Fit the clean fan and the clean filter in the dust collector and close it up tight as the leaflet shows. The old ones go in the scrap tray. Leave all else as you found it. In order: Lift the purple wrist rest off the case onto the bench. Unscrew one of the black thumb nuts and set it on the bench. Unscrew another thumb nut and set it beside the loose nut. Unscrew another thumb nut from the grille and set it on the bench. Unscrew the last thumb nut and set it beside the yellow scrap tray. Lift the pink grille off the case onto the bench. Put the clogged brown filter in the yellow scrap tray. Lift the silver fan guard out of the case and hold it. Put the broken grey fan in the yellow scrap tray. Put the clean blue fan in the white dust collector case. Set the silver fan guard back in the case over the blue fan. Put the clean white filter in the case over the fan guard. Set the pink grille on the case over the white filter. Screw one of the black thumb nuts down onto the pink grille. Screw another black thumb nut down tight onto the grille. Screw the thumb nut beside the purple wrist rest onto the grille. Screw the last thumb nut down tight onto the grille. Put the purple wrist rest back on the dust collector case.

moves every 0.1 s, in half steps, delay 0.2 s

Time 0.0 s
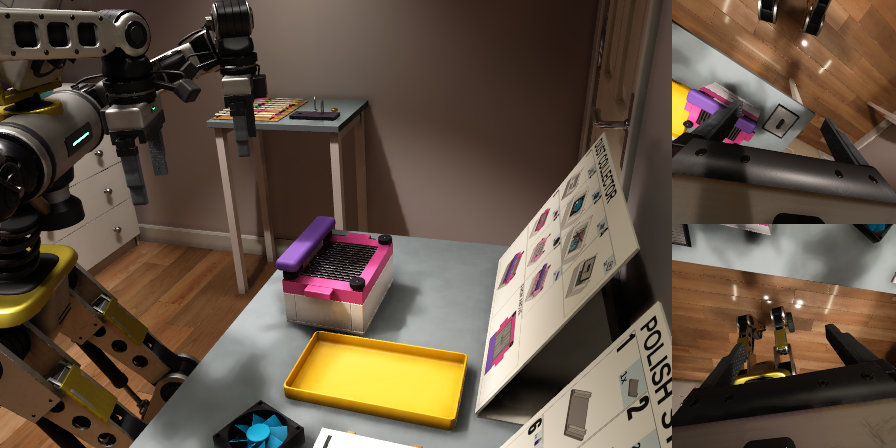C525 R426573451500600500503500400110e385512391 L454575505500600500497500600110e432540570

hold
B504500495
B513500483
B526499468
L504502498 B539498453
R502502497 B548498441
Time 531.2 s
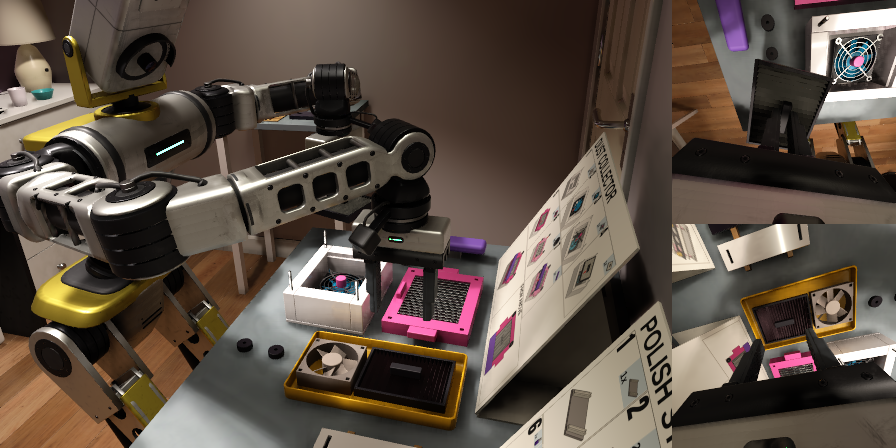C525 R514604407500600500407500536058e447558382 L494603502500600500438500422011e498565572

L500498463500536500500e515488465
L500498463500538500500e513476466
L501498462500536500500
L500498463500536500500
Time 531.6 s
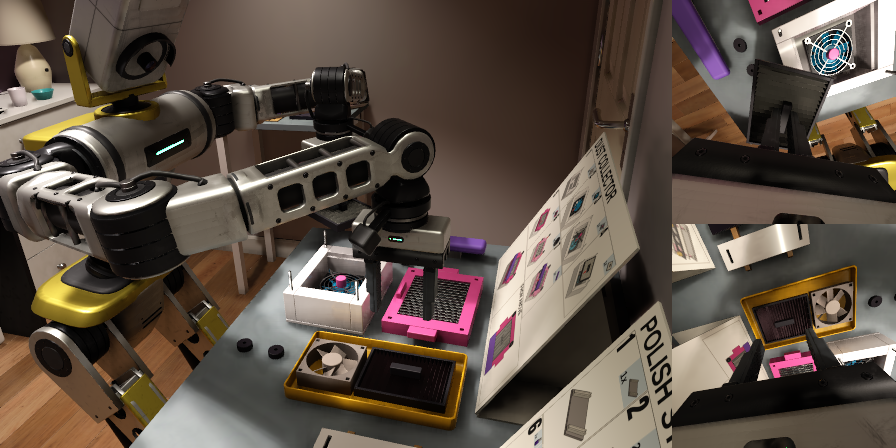C525 R514604407500600500407500536058e447558382 L494602493500600500417500445011e502564563

L502496464498536499500
L502498464498536499500
L501500462499536502500
L498500462500536500500
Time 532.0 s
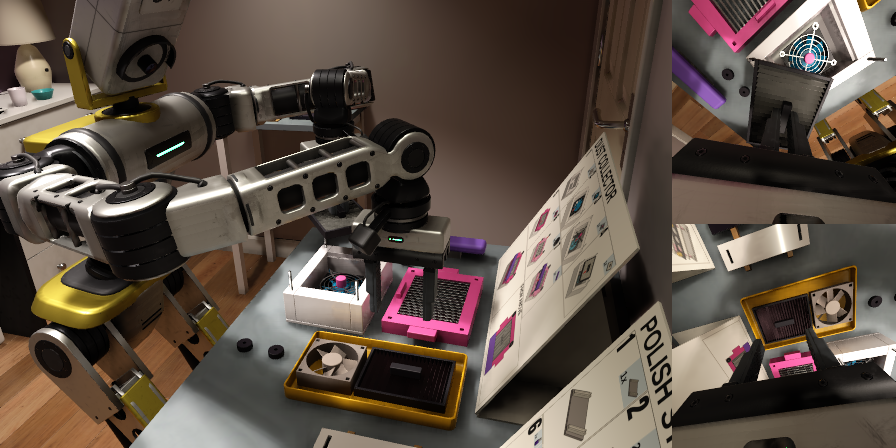C525 R514604407500600500407500536058e447558382 L494602485500600500405500470011e505562555

L497500461500536500500
L497500464500536500500
L499502465500536500500e503484470
L499504465498536499500e501476473
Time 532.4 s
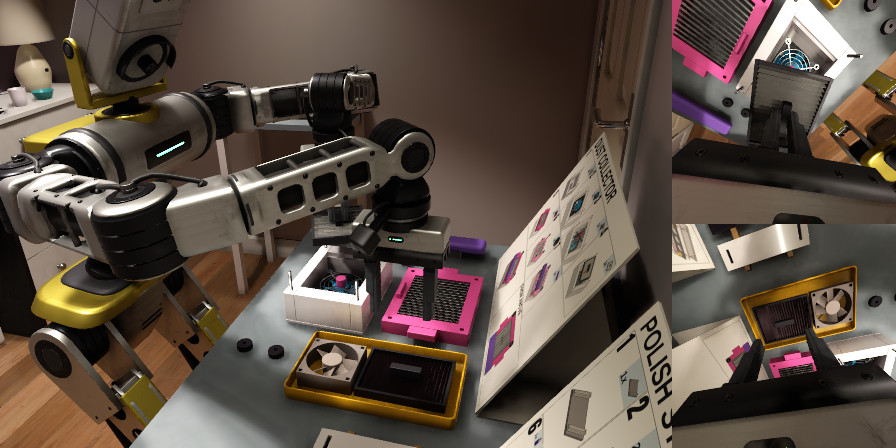C525 R514604407500600500407500536058e447558382 L494602476500600500400500498011e507563546

L497506464498536499500
L499514465500534500500
L502524471500530500500
L503534483500518500500
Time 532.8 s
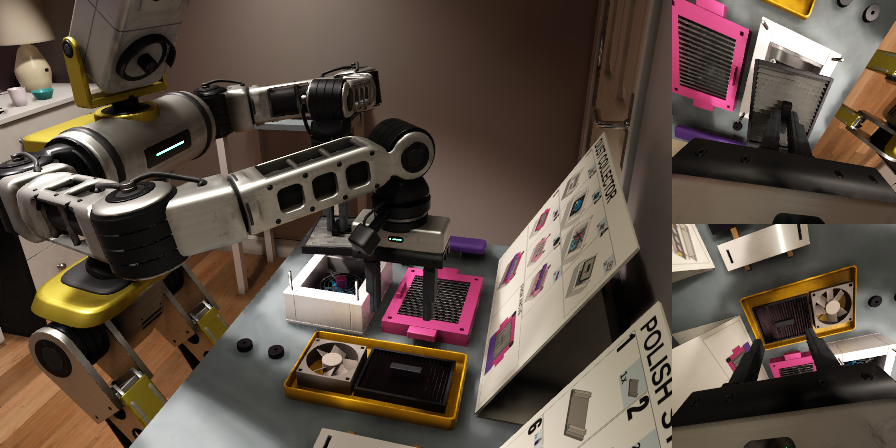C525 R514604407500600500407500536058e447558382 L494603468500600500403500525011e507560539

L501540494
L500538500
L499530502
L500514500
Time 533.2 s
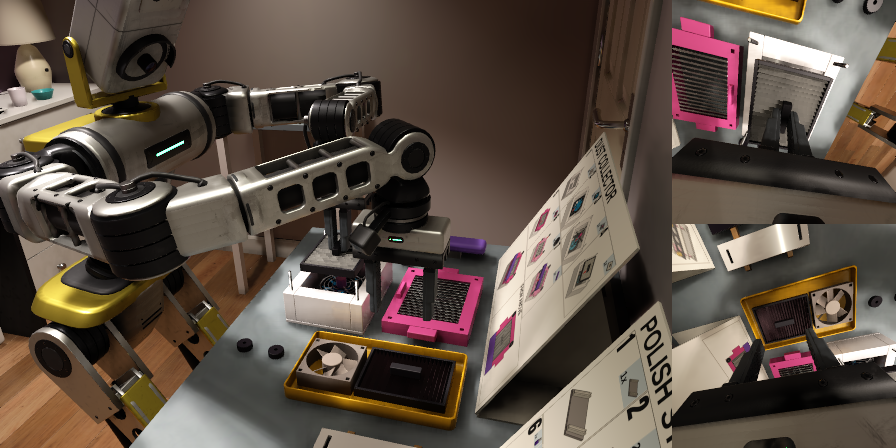C525 R514604407500600500407500536058e447558382 L494611465500600500407500536011e507564535

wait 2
L500500500
L500502500500502500500
L498506499
L497506498
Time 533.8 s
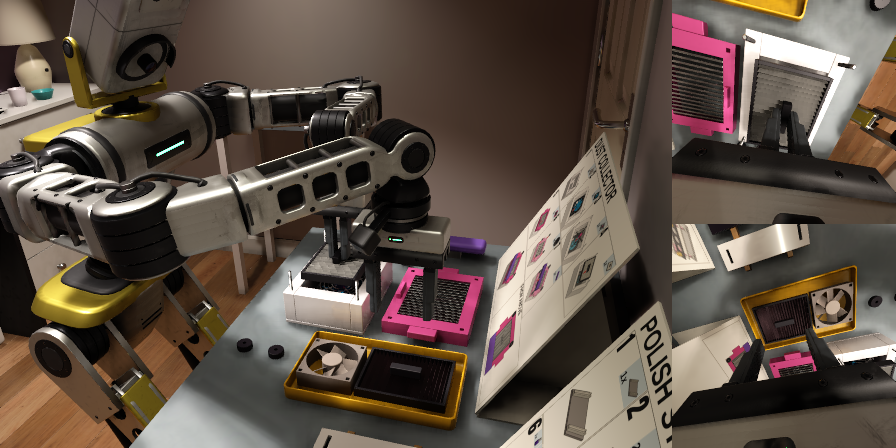C525 R514604407500600500407500536058e447558382 L494614465500600500406500535011e507566536

L498506496
L498508496
L499508497
hold
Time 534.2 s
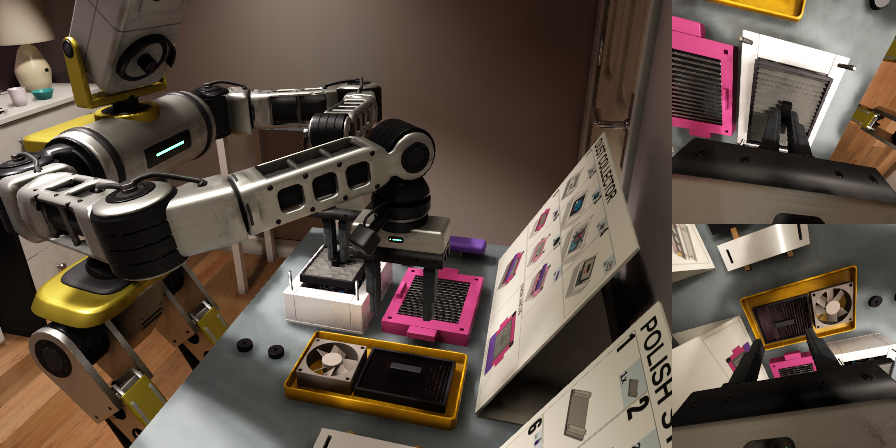C525 R514604407500600500407500536058e447558382 L494615465500600500407500536011e507566535

L500502500
hold
hold
hold
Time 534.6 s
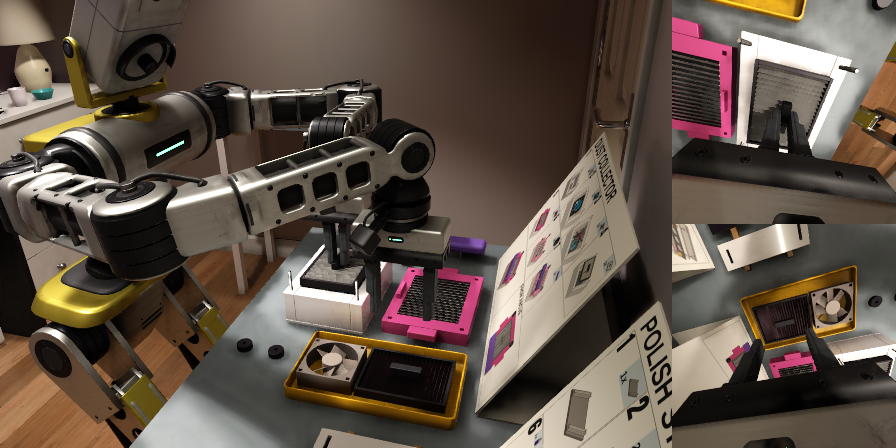C525 R514604407500600500407500536058e447558382 L494616465500600500407500536011e507567535

L500500500
L500502500
L500504500
L500504500
L500504500
L499506502
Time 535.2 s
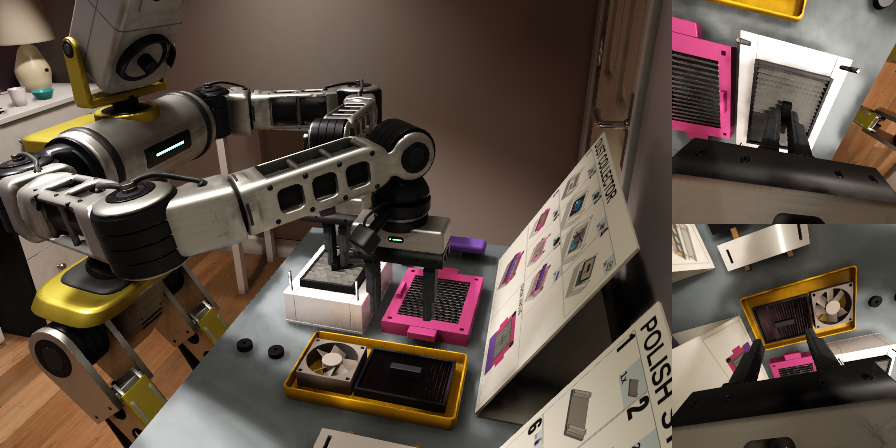C525 R514604407500600500407500536058e447558382 L494617465500600500407500536011e507567535

L500500500500500500500
hold
hold
hold
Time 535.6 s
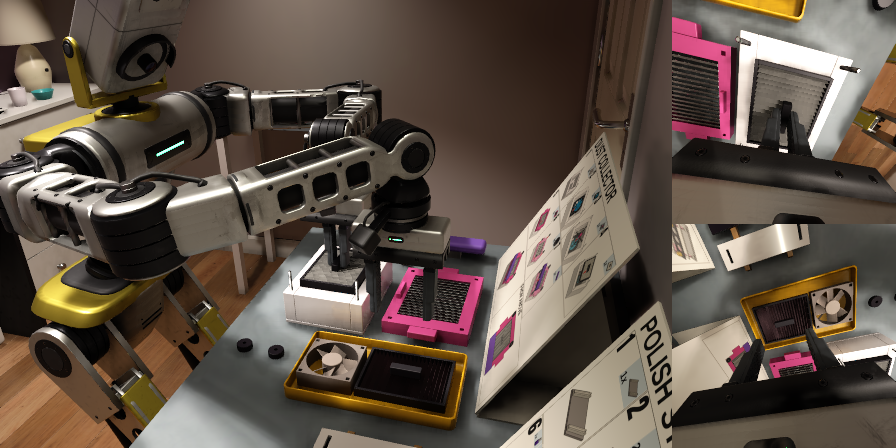C525 R514604407500600500407500536058e447558382 L494617465500600500407500536011e507567536

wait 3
L501498503
hold
L501500503
L502502501
L500504500
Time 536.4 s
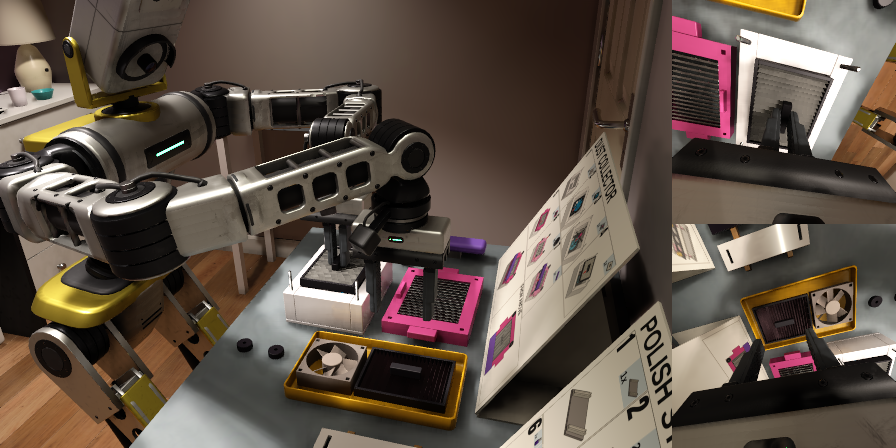C525 R514604407500600500407500536058e447558382 L494617465500600500407500536011e507567536

L500504500
L499504502
hold
L500504500
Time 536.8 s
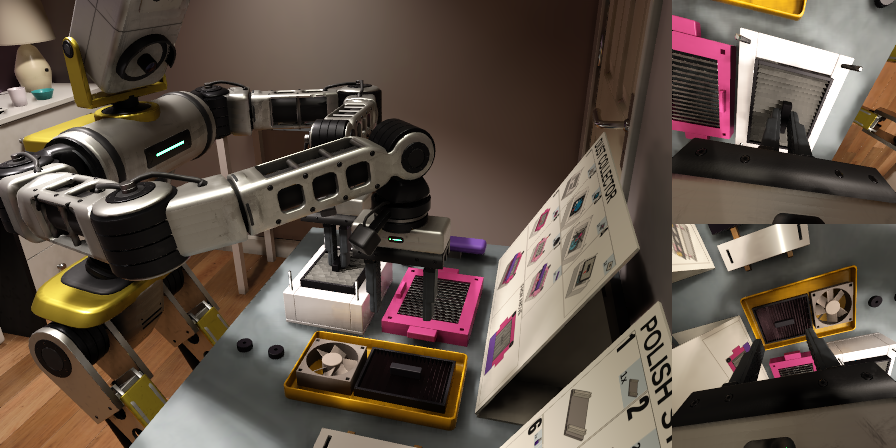C525 R514604407500600500407500536058e447558382 L494618465500600500407500536011e507568536

L501504498
L501504498
L500504500
hold
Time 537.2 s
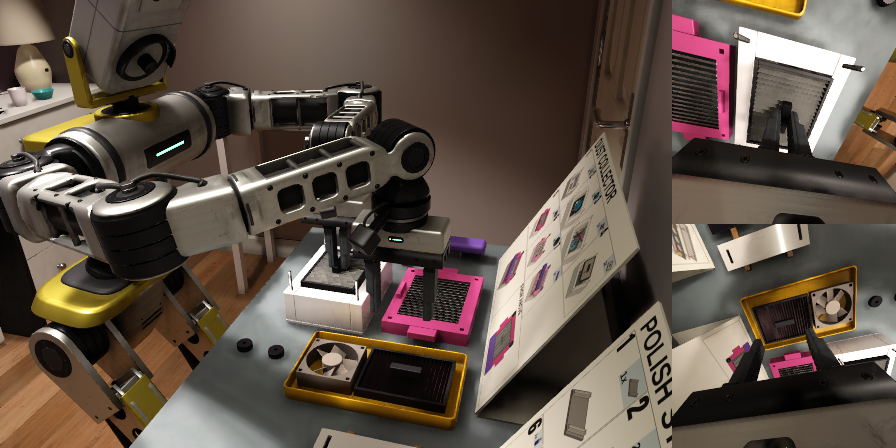C525 R514604407500600500407500536058e447558382 L494618465500600500407500536011e507568536

L500504500
L500504500
L500500500
hold
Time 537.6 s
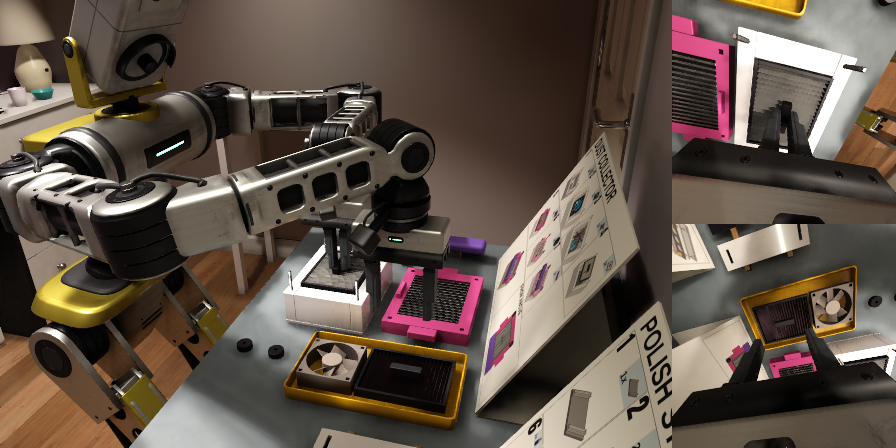C525 R514604407500600500407500536058e447558382 L494619465500600500407500536011e507568536

hold
hold
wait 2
L500500500500500500517
hold
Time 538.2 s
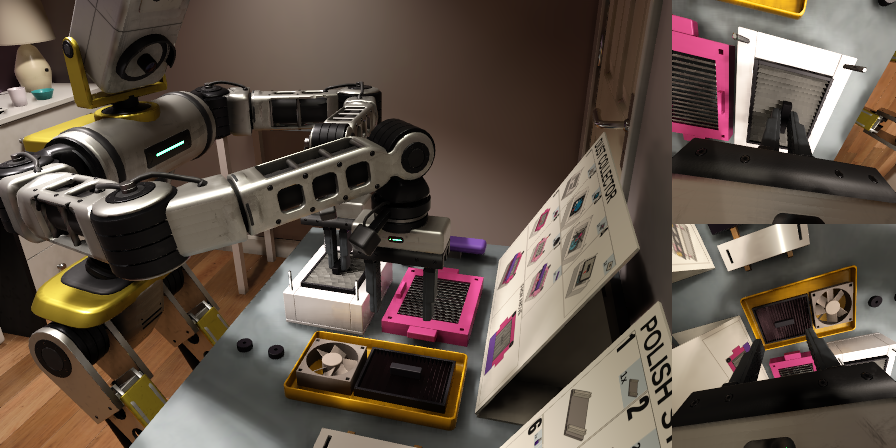C525 R514604407500600500407500536058e447558382 L494619465500600500407500536011e507568536

hold
hold
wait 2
R501500503 L500490500
R502502504 L500476500
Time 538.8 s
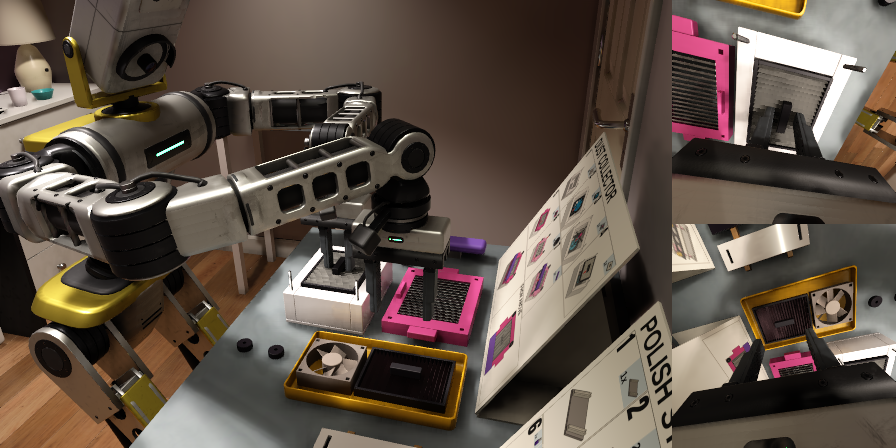C525 R514604407500600500407500536058e447558382 L494619465500600500407500536028e507568536

R503502506 L499462502
R503502511 L501456503500498500500
R505502516 L507458504500488500500
R507502520 L515468506500478500500
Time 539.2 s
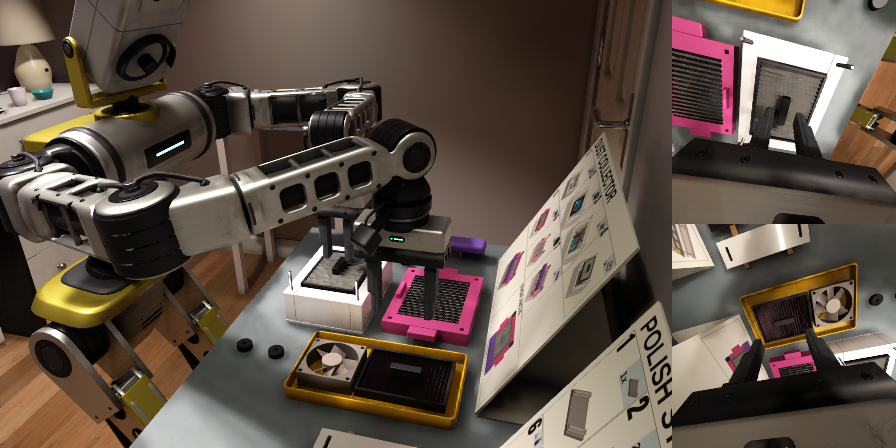C525 R514604408500600500407500536058e447558383 L494613465500600500407500536028e507566536

R507502520 L520482509502470501500
R507502520 L524490511500464500504
R505500519 L524494511500462500500
R505498516 L522496510500462500500
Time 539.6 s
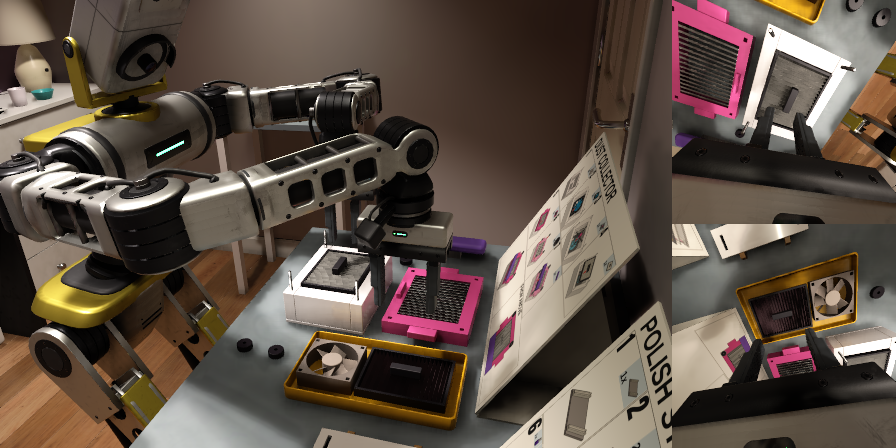C525 R516604412500600500407500536058e449558385 L497607467500600500402500519028e507562537

R505500516 L522498510500462500500
R506502517 L524498511500462500500
R508504518 L524498511500462500500
R506504517 L522496510500462500504
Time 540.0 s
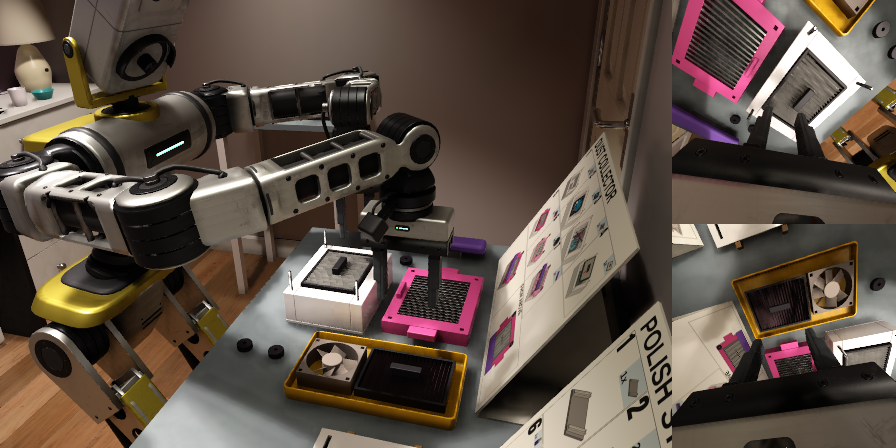C525 R517604416500600500407500536058e451558387 L502606469500600500401500489032e507562540

R506502517 L522496510500462500500
R507502516 L524496511500462500503
R507502516 L523496513500462500500
R509502517 L521498512501462498503
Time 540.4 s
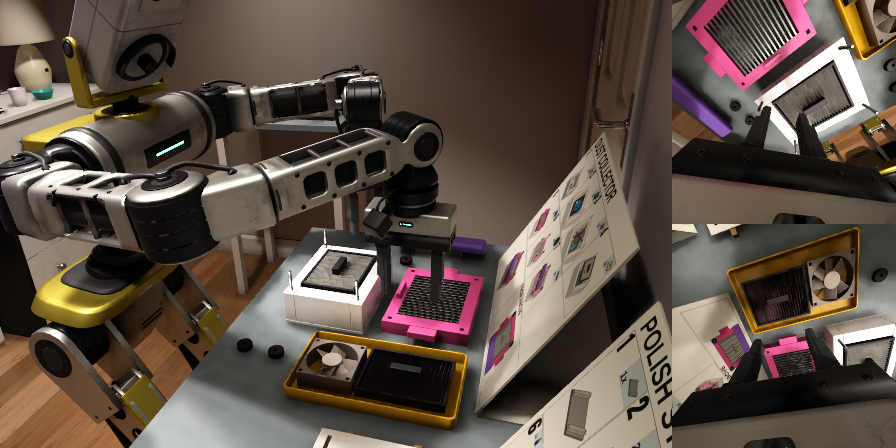C525 R518605420500600500407500536058e453558390 L507605471499600500408499461038e507562543

R508502518 L521498512501462498500
R506502517 L524498511500462500500
R505502519 L524498511500462500500
R507504520 L523496513500462500504
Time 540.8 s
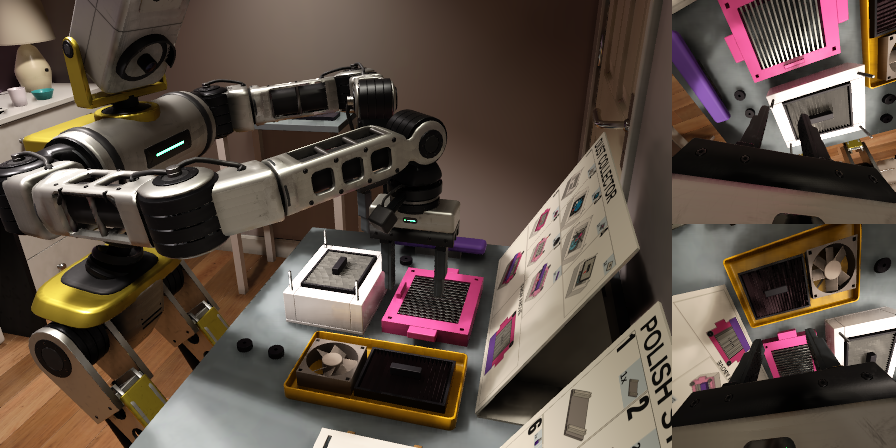C525 R520606423500600500407500536058e455559393 L512605474500600500423500436041e507561545

R507504520 L523496513500464500500
R508502518 L524496511500464500503
R507502516 L524498511500462500500
R507504516 L524498511500462500500
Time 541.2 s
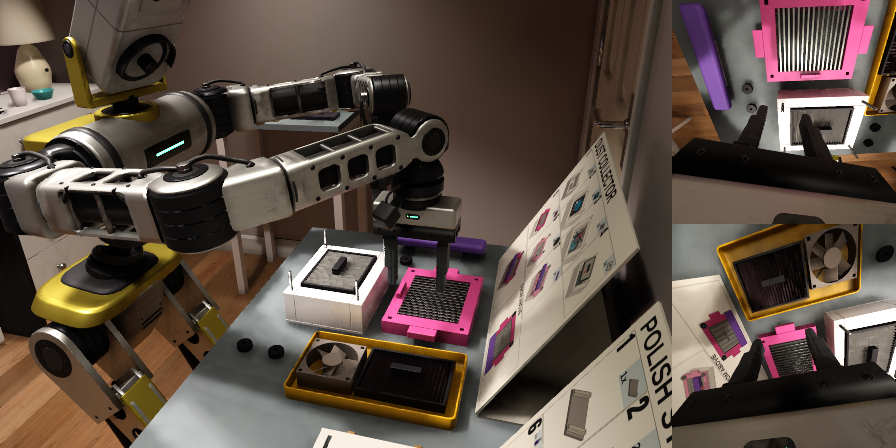C525 R522606427500600500407500536058e457559396 L517604477500600500444500417048e506561547

R506506513 L523502508500462500500
R506508510 L521504503500462500505
R503508506 L520508502500462500500
R502510505 L521508500500462500500e500494496
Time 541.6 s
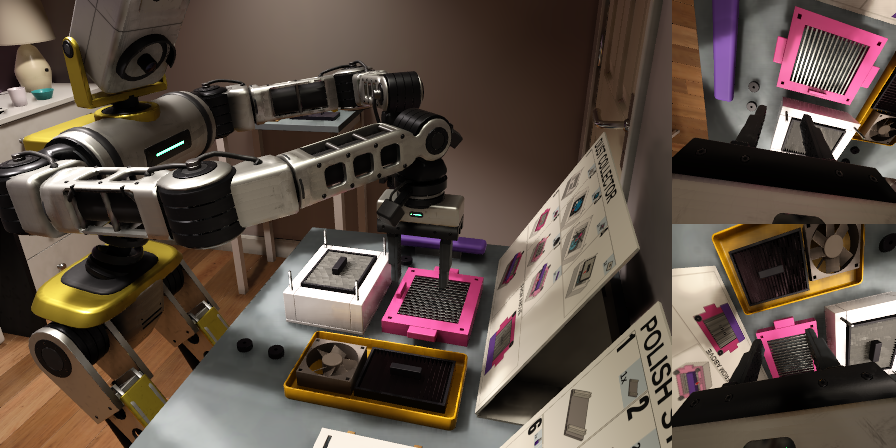C525 R523607431500600500407500536058e458559399 L522604479500600500470500404054e506561548

R502512505 L522508498500462500500
R502516505 L522506498500462500504
R501516503 L521508500500464500500
R500518500 L522508501500464500500
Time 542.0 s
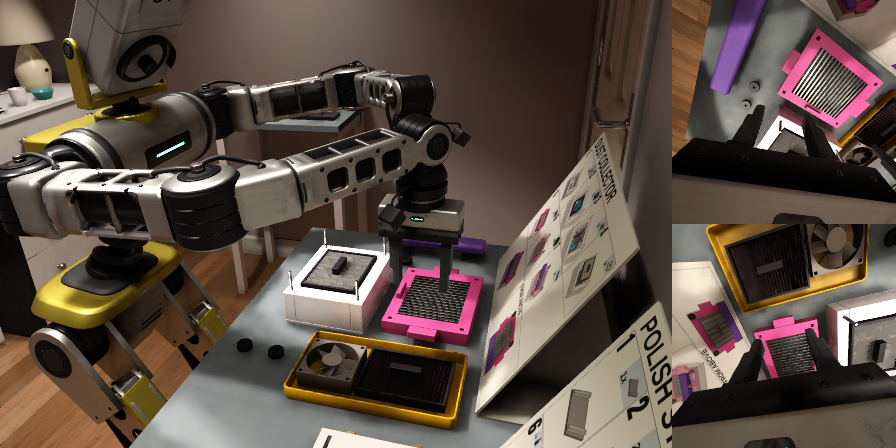C525 R524609432500600500407500536058e459560400 L526605478500600500496500400053e506560547

R500520500 L521508500501462498500
R500520500 L521508500501462498500
R500520500 L521508500500462500500
R500518500 L522510501500462500500
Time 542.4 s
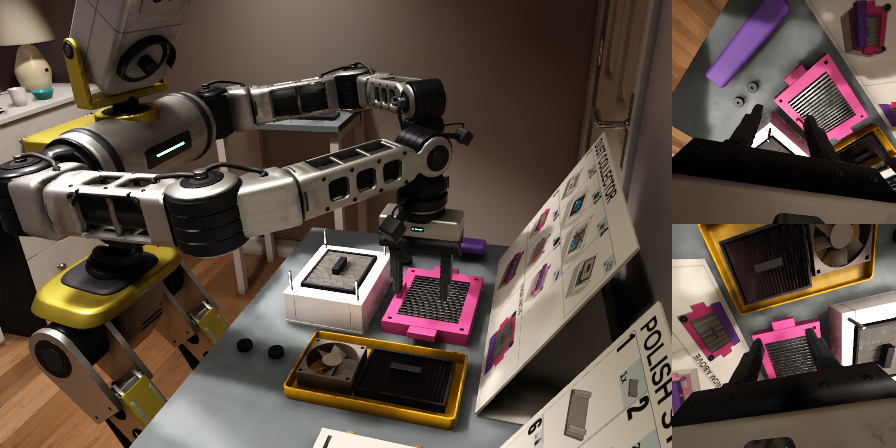C525 R524614432500600500407500536058e459562400 L531607478500600500527500404057e506561546

R499518502 L522510501500462500500
R500516500 L520508502500462500500
R500518500 L520506502500462500500
R500520500 L521508500500462500500
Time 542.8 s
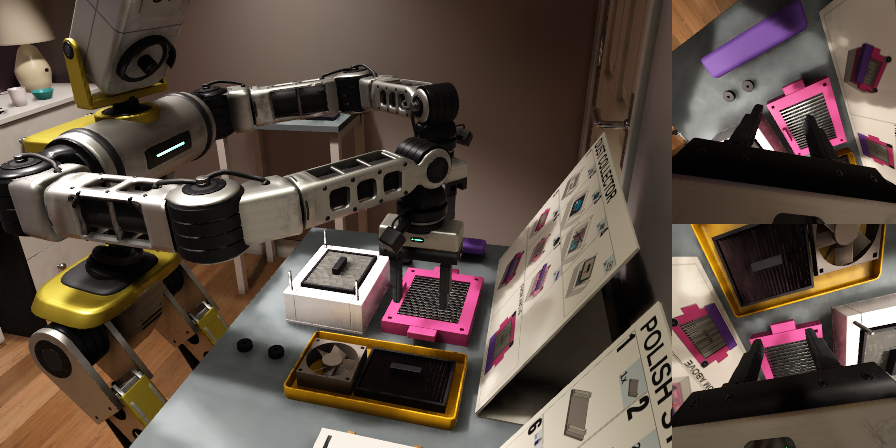C525 R524618432500600500407500536058e459564400 L536609479500600500554500416057e507562544

R500520500 L520510497500462500500
R500518500 L517514498500464500500
R500518500 L511532497500464500500
R500518500 L506550497500464500500
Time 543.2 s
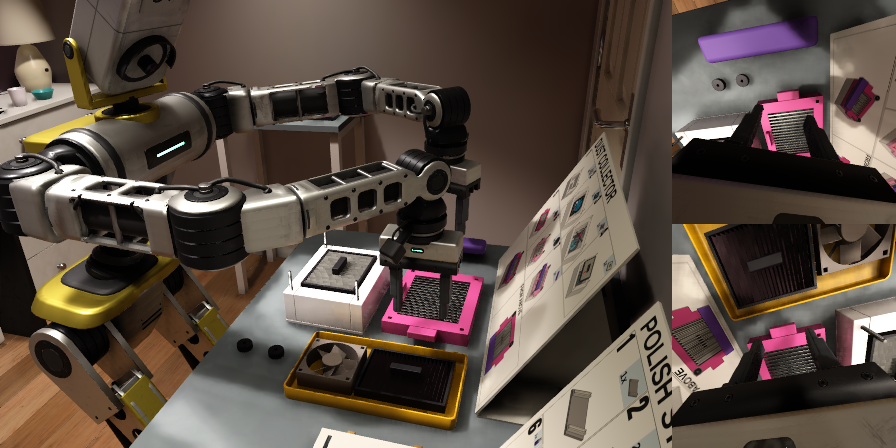C525 R524622432500600500407500536058e459567400 L540611479500600500576500435057e507562543

R500516500 L504556498501468498500
R500514500 L503550499499474497500
R498512499 L502540501500480500500
R498508499 L501528503500486500500
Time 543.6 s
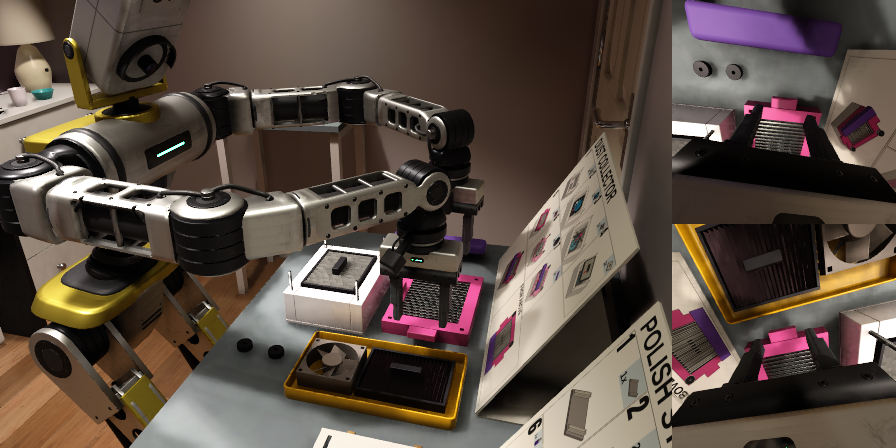C525 R524626432500600500407500536058e459568400 L542621478500600500590500456057e507567541

R500504500 L500514500
L500504500500498500500
R500500500
hold
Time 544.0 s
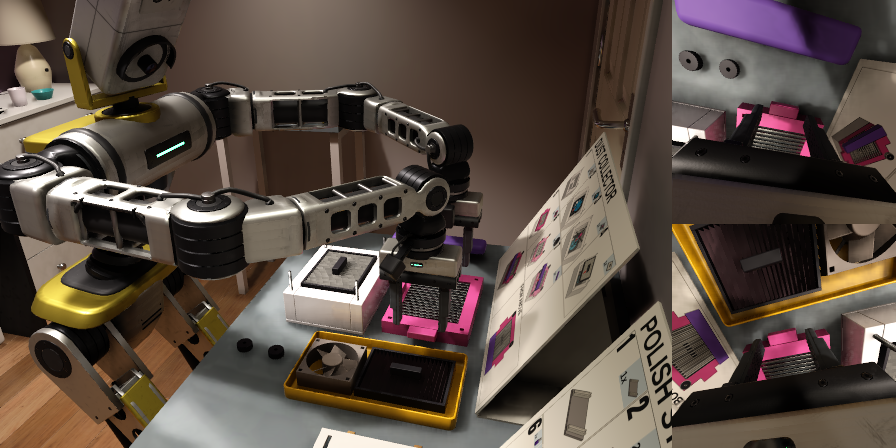C525 R524627432500600500407500536058e459569400 L542627478500600500593500464057e507570542

R500500500500500500503
R500502500 L502502501
R501504498500500500495 L501504503500500500503
R503508499 L501508503
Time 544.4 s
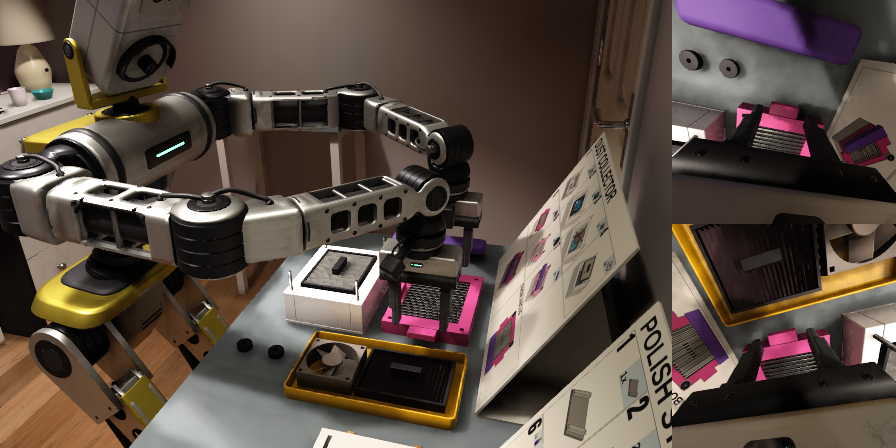C525 R524627432500600500407500536061e459569400 L542627478500600500593500464057e507570541

R503510499 L501512503500500500493
R503510499 L501512503
R501510498 L501512503
R500510500500500500496 L500512500
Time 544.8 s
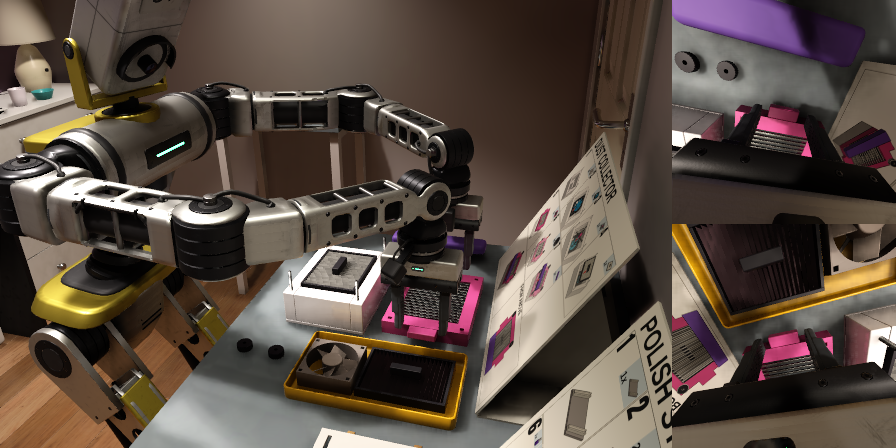C525 R524629432500600500407500536056e459570400 L542628479500600500593500464060e507570542

R500512500 L500512500
R499512502 L500510500
R499512502 L500510500
R500512500 L500510500500500500503
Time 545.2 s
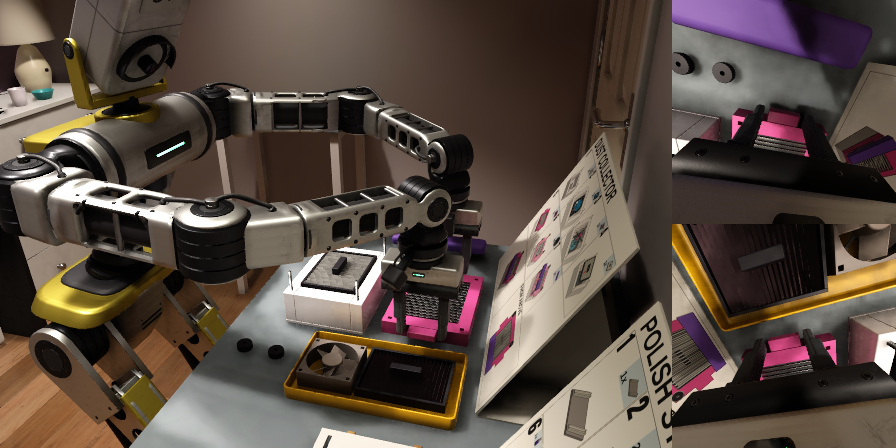C525 R524631432500600500407500536052e459571401 L542631479500600500593500464054e507572542

R500512500 L500510500
R500510500 L502510501500500500495
R500508500 L501508498
R500506500 L501506498
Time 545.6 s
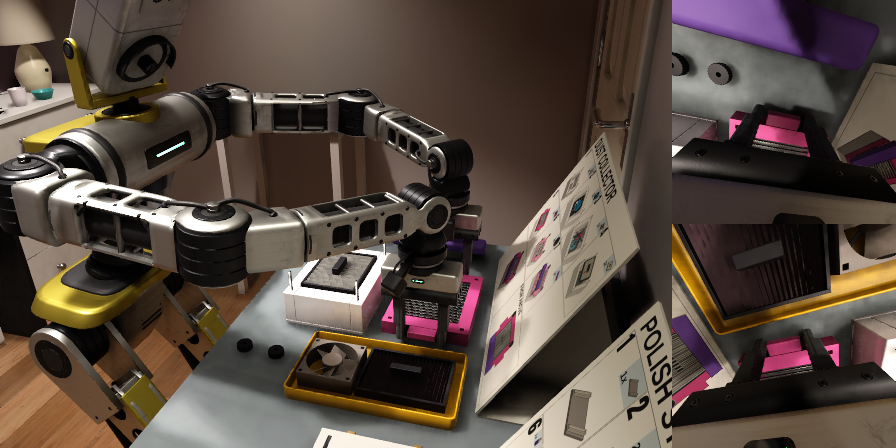C525 R524634432500600500407500536052e459573401 L542633479500600500593500464057e507573542

hold
hold
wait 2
R500500500500500500492 L500500500500500500492
hold
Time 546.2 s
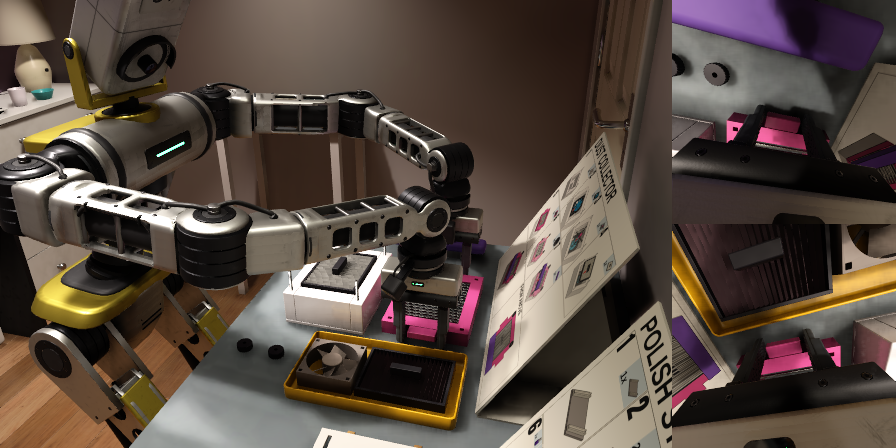C525 R524635432500600500407500536052e459573401 L543634479500600500593500464052e507573541

R500500500500500500492
L500500500500500500492
R500500500500500500492
L500500500500500500492
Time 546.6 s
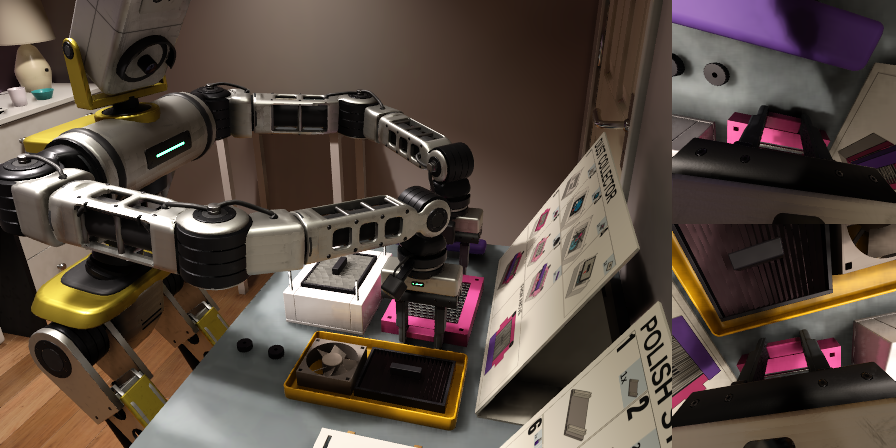C525 R524635432500600500407500536043e459573401 L543634479500600500593500464044e507573541

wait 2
R500492500 L500492500
R503482499 L500484500
R503472499 L499472502
R500464500 L498464503
R499454497 L497454501
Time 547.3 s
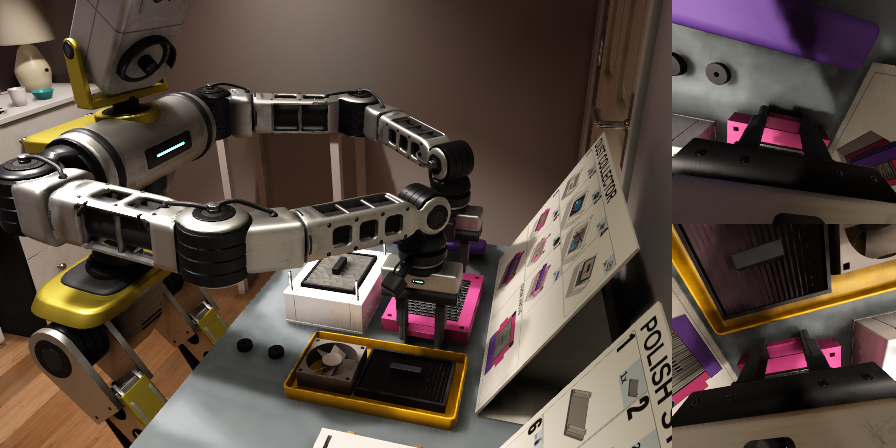C525 R524633432500600500407500536043e459572401 L543633479500600500593500464043e507572541

R499446497 L499448502
R499442497 L498446499
R498442499 L498446499
R498444499 L498446499500502500500
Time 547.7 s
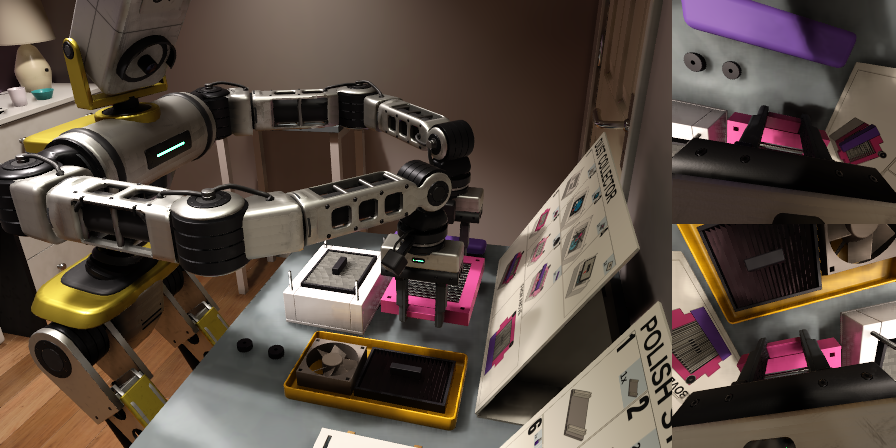C525 R524624432500600500406500535043e459568400 L542623479500600500594500465043e507568542

R498444499 L500446500
R492448502 L495452502
R482458504 L486460504
R467474509 L470476508
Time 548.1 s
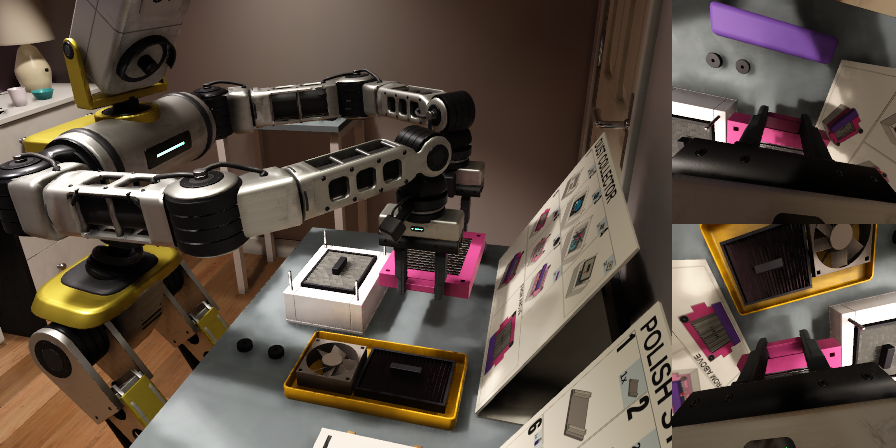C525 R524612432500600500407500536043e459562400 L542611479500600500593500465043e507563542

R454490513 L455490514
R448496514 L448498514
R445498512 L445500512e494494531
R445498515 L445500512
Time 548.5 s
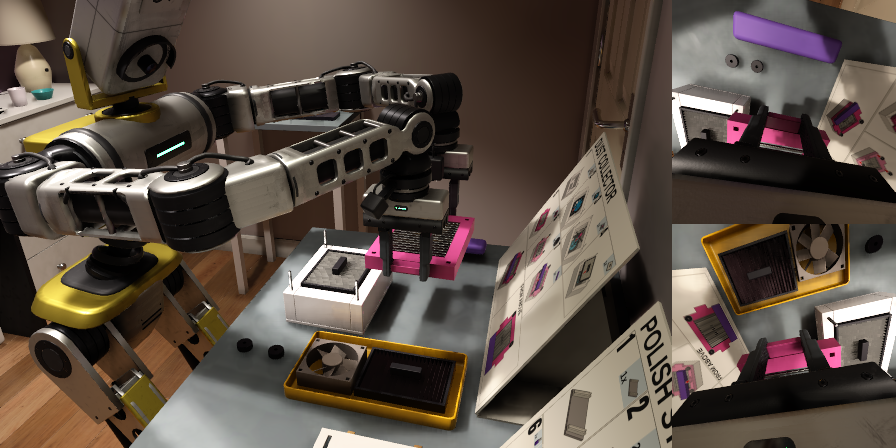C525 R517606434500600500407500536043e456559395 L536605481500600500593500464043e506561546

R449496517 L448500514
R449496517 L446502513
R446498513 L443504511
R446500513 L443504511
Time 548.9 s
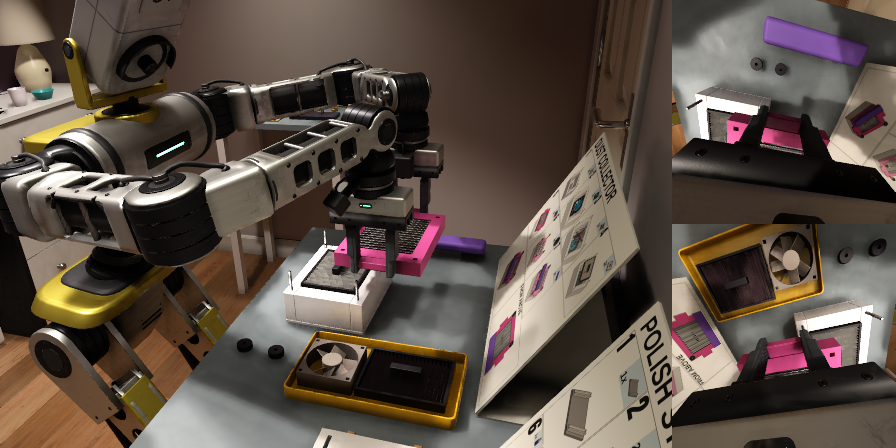C525 R505605437500600499407500536043e452559389 L524605484500600500593500464043e505560553

R450500515 L445502512
R450500515 L445500512
R453502514 L447502512
R465508510 L458508509
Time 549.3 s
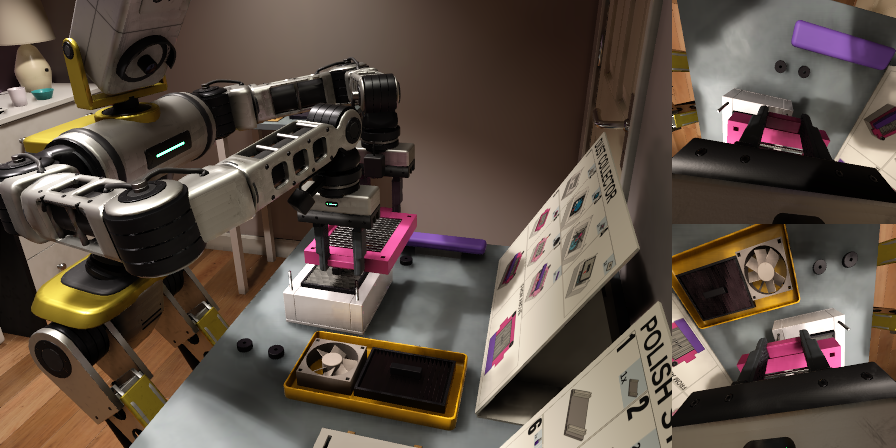C525 R494606439500600499407500536043e448559384 L512605487500600500593500464043e504560558

R478514506 L472514505
R492516502 L486518501
R501516498 L493516501
L497510501
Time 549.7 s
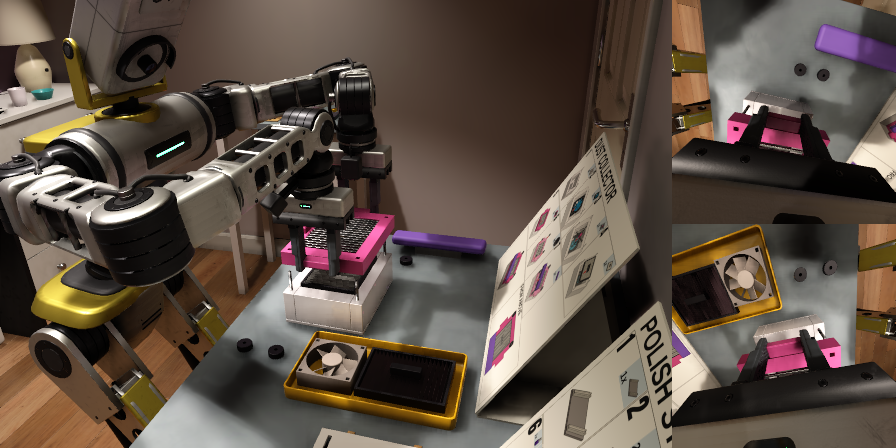C525 R485607442500600500406500535043e446560382 L504607489500600500594500465043e503561560

hold
L500502500
hold
R503500499
R503502499 L500504500
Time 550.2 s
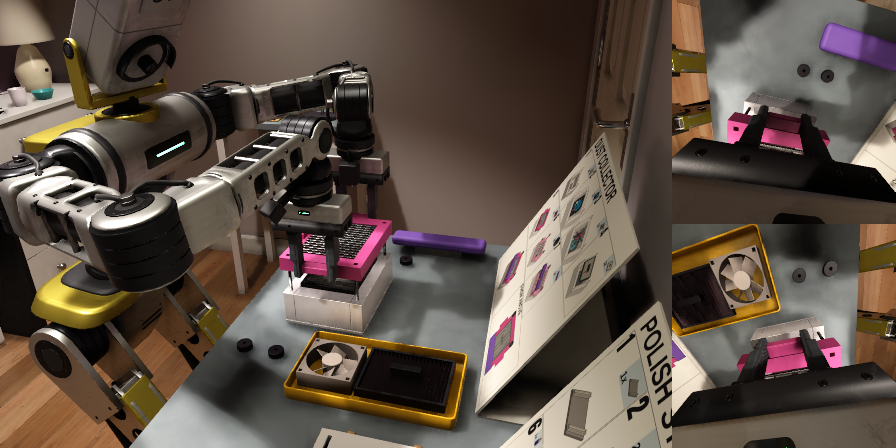C525 R485609442500600500406500535043e446561381 L503609489500600500594500465043e503562561

R503506499 L500506500
L499506502
R503502499 L499504502
R501502498 L499504502
R501504498 L500506500
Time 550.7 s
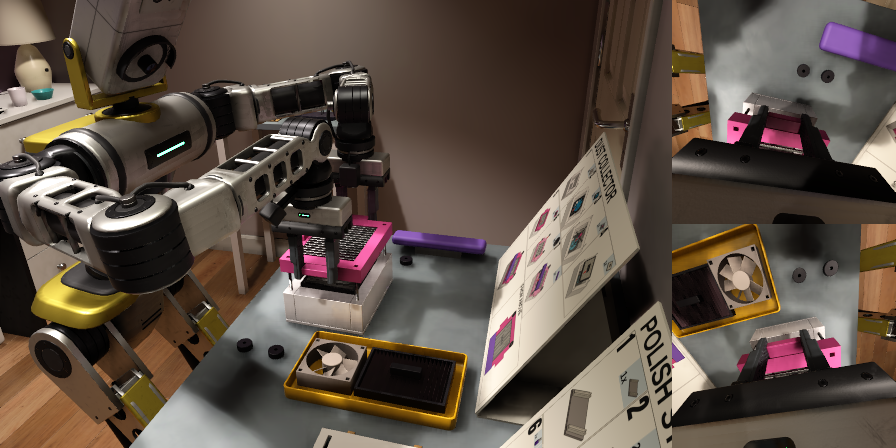C525 R485610442500600500406500535043e446561381 L503610489500600500594500465043e503562561

R502504497 L500506500
R504504498 L501506503
R503504499 L501506503
R503506499 L501506503
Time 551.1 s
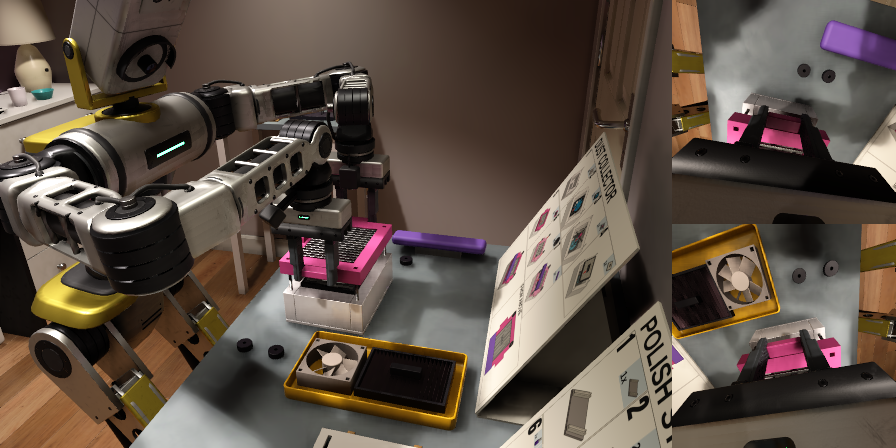C525 R485611441500600500406500535043e446562381 L503611489500600500594500465043e503563561

R503506499 L500506504
R503508499 L500508504
R503508499 L501510503
R503508499 L501510503
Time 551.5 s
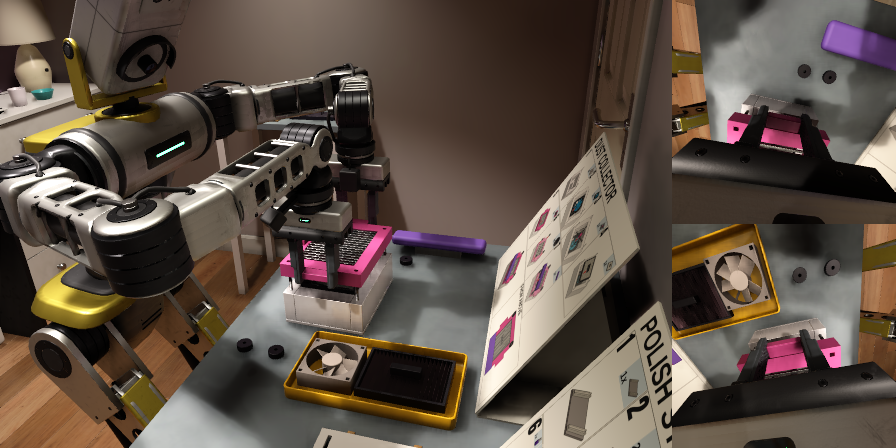C525 R485612442500600500406500535043e446563381 L503612489500600500594500465043e503563561

R503508499 L501510503
R503510499 L501510503
R503510499 L501510503
R503510499 L501510503
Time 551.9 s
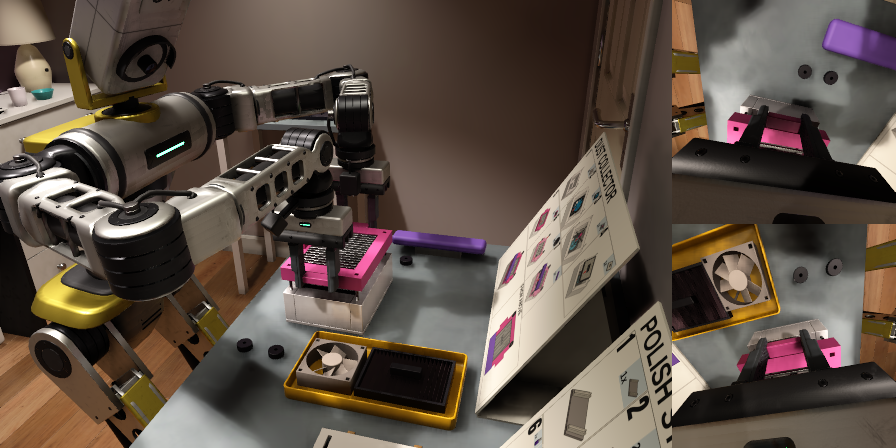C525 R485614442500600500406500535043e446564381 L503614489500600500594500465043e503564561

R500510500 L500510504
R499510502 L500510504
R500498500500500500500 L500500500500500500500
L501496503
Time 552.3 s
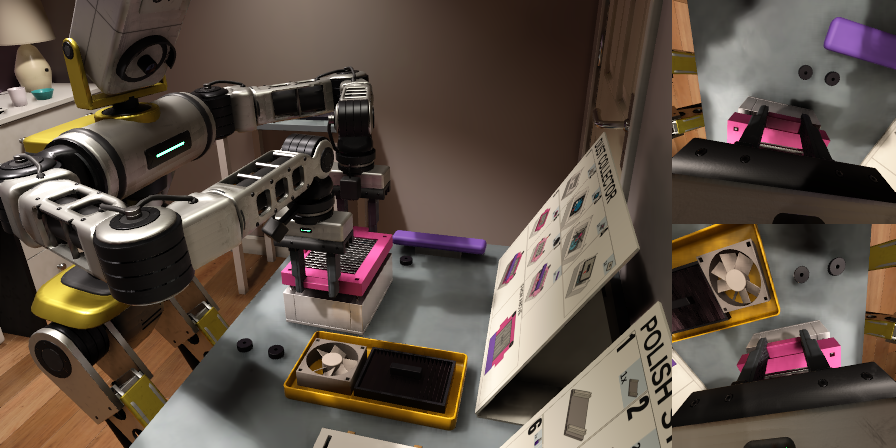C525 R485616442500600500406500535043e446565381 L503616489500600500594500465043e503565561

L501498503500502500500
L501500503
hold
hold
